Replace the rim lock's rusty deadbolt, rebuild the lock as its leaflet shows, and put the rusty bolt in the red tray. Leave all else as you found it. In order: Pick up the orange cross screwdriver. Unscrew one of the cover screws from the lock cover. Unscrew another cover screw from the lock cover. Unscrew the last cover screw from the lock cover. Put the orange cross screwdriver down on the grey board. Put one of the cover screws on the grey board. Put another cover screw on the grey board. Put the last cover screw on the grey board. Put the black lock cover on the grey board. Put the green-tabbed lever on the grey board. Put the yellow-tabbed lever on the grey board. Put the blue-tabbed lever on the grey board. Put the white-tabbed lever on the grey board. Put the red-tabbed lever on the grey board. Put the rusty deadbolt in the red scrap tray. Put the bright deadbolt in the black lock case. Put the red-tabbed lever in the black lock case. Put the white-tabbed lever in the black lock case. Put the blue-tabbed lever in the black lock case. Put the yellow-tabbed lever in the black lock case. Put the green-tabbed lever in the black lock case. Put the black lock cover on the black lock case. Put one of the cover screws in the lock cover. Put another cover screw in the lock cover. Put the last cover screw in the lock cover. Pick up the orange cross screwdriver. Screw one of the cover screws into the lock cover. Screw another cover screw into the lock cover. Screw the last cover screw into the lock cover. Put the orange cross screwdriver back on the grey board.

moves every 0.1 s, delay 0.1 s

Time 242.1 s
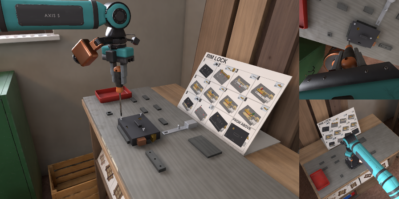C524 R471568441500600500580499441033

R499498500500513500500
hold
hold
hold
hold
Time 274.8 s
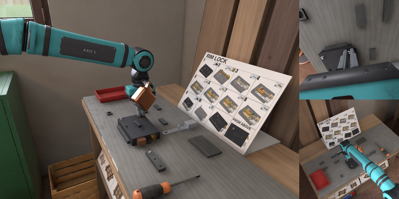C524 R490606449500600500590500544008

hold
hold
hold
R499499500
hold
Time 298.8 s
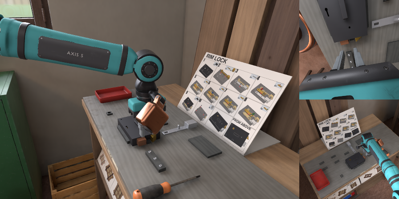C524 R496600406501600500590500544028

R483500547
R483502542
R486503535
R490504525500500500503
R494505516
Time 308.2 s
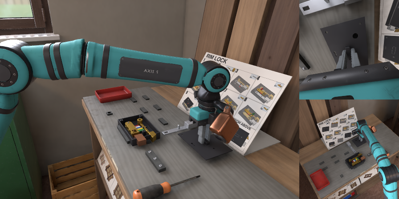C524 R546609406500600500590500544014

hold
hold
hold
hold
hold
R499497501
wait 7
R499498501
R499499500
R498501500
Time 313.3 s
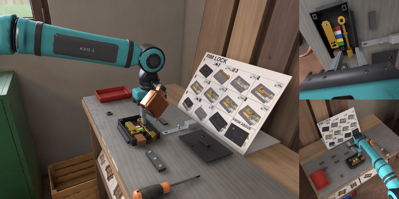C524 R497599424501600500590499543039

R461502514
R469501512
R478501509
R486500506500500501504
R492500503
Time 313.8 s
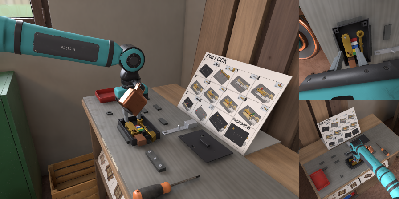C524 R482600429501600500590500543039

R496499502501500500497
hold
R499498500500500500500
hold
hold
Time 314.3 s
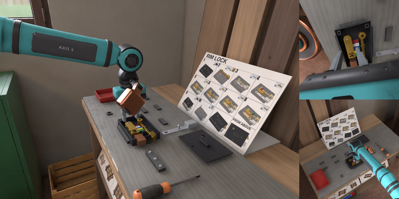C524 R481600430500600500590500543040

hold
hold
hold
hold
R499499499
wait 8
R499500499
R499501498500500500497
R500503496500500500507
R501505495500500500507
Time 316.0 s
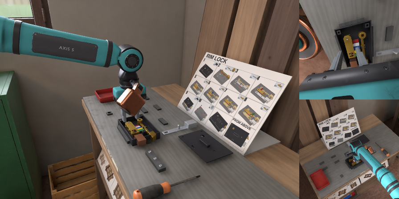C524 R481601429500600500590500543037

R503508493
R504511492
R503511493
R502511495
R501508498
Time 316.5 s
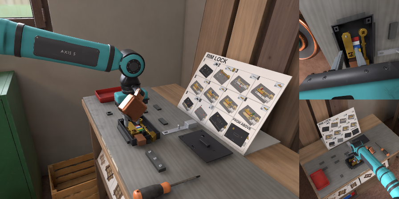C524 R483605427500600500590500543034

R501506500500500500503
hold
hold
R499499500500500499496
hold
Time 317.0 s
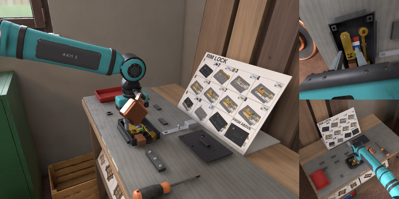C524 R483607426500600500590500543037

hold
hold
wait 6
R499500499
R499501499
R499503499
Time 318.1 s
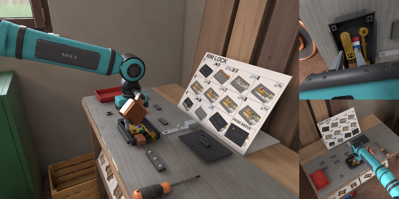C524 R483608426500600500590500543033

R499504499
R499504499
R499503499
R499501500
hold
hold
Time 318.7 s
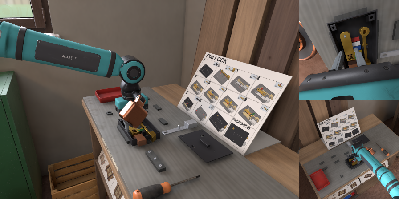C524 R483609426501600500590500543033

hold
hold
hold
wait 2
R499500500500500501503
R500500500500500501494
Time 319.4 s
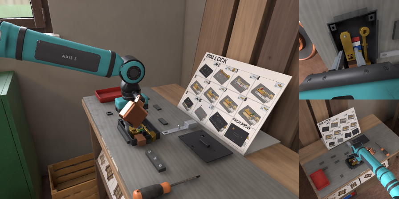C524 R483609426501600500590500543035

R500500501500500500494
R499500501500500500494
R499500500500500500494
R499501500500500500494
hold
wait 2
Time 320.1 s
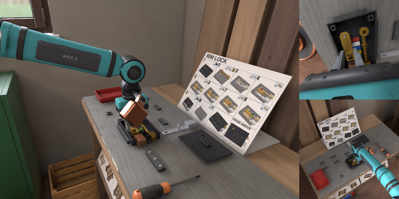C524 R483609426500600500590500543027

hold
hold
hold
hold
hold
R499500500
R499499499
R499498499
R499496499
hold
R499496500
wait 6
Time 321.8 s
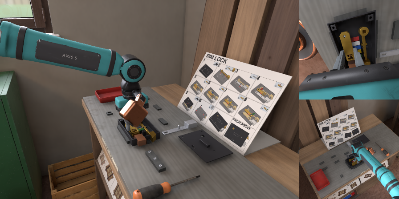C524 R483608426500600500590500543027

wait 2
R499497500
R500495500
R500492500
R500491500
R499491501
R499491502
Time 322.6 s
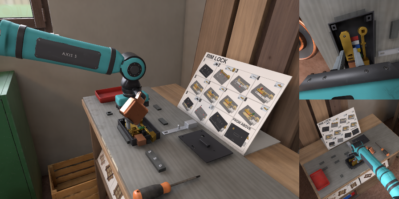C524 R483606426500600500590500543027

R499490506
R501489512
R503491524
R504494535
R504498545
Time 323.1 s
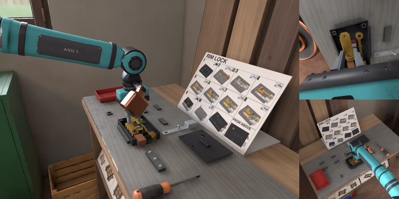C524 R484602432500600499590500543027

R504500550501500500500
R505501550
R507501548
R507500547
R507500547
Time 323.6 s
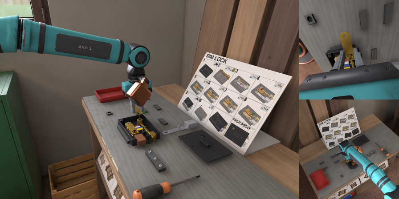C524 R487603453500600500590500543027

R506500548
R506500547
R506499548
R506498548
R507499549
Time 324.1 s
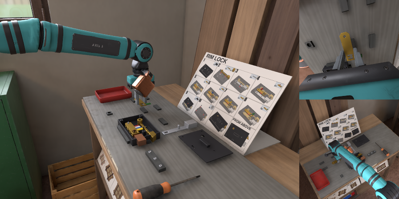C524 R490603474500600500590500543027

R508498549
R507499549
R505499549
R505502545
R505507540
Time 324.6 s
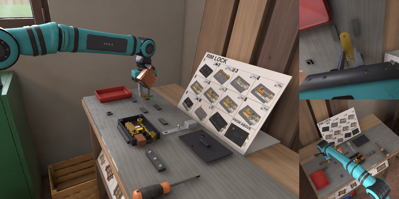C524 R493603496500600500590500543027

R505512529
R503516519
R502515510
R501510505
R501505502
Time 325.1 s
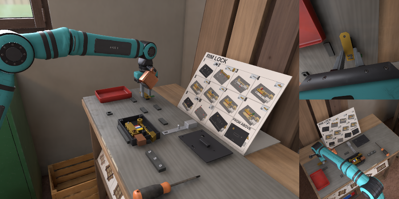C524 R494610507500600500590500543027

hold
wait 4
R500498498
hold
hold
hold
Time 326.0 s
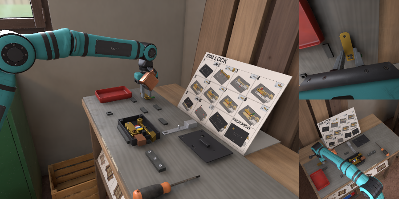C524 R495611508500600500590500543027

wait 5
R500499499
R499500500
R499502501
R498503501
R499503501
hold
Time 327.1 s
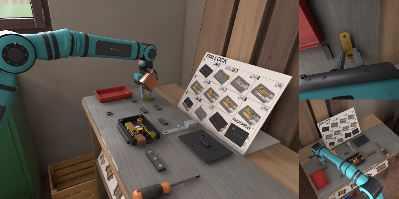C524 R494612508500600500590500543027

R500500500
hold
hold
R499501500500500500515
R499501499500500500509
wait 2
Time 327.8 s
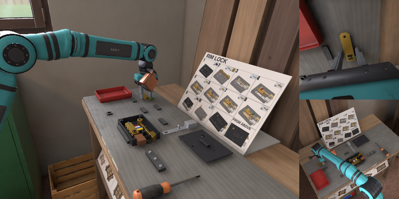C524 R494613509500600500590500543036

hold
hold
R500498499
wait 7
R499495499
R499490499
R499483498
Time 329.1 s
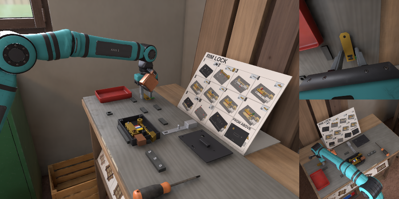C524 R494612509500600500590500543036

R499479494
R498480482
R496485468
R493490456
R491493449
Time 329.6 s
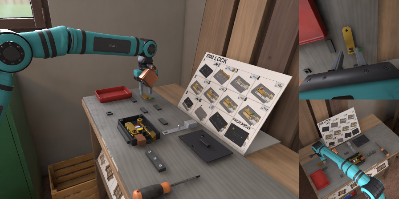C524 R494606504500600500590500543036

R490494448
R490495448500500500503
R491496449
R492497448500500500497
R493497446
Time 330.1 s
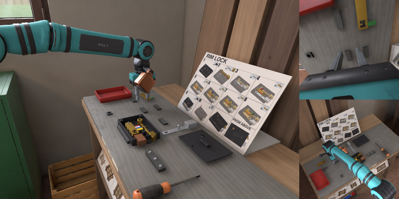C524 R490604482500600500590500543039

R492497444
R491496443
R490497444
R488497445
R487497446499500500503
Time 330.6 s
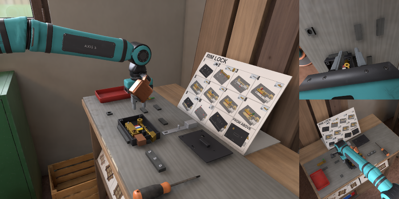C524 R487603458500600501590500543034

R489497448
R492498450499500500496
R494501457
R495505466
R496506477
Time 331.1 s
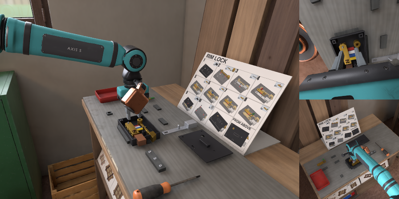C524 R483603435500600500590500543033

R497505485
R498503493
R498500497
hold
hold
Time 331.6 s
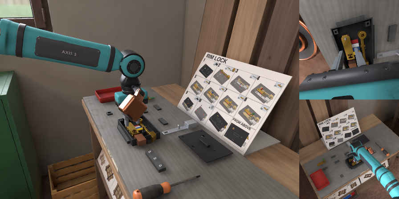C524 R482605429500600500590500543033

hold
hold
hold
R499499500
R499499501
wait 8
R499500500
R499501500
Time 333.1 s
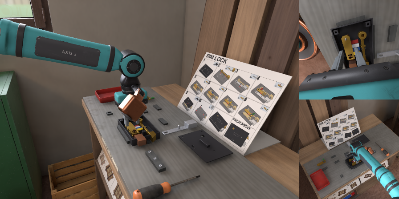C524 R482605429500600500590500543033

R499503499
R499504499
R499504499
R499504499
R499504499
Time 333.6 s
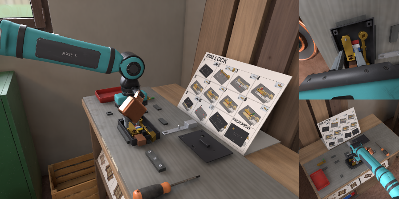C524 R482607429500600500590500543033

R499505498
R499505499
R499504500
R499504500
R499504500
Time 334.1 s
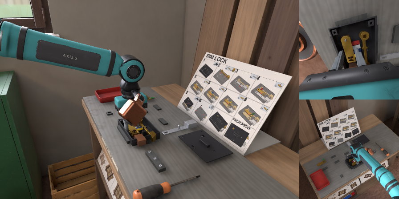C524 R482609428500600500590500543033

R499503500
R499503500
hold
hold
hold
